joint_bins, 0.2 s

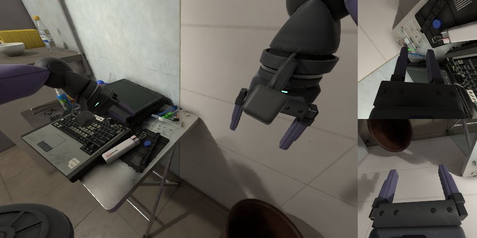R joints 130 6 -83 75 -66 105 -106, 376 35 232, 0 0 -100, 0 100 0, 68. L joints 63 114 -52 105 134 -59 31, 338 363 150, 50 -38 -78, -52 59 -62, 30. Torso joints 155. Camera 163 52 387, 65 45 -61, 57 -82 0

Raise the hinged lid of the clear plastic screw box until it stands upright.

128 128 128 128 128 128 128 255 135 119 90 134 145 190 136 113 128
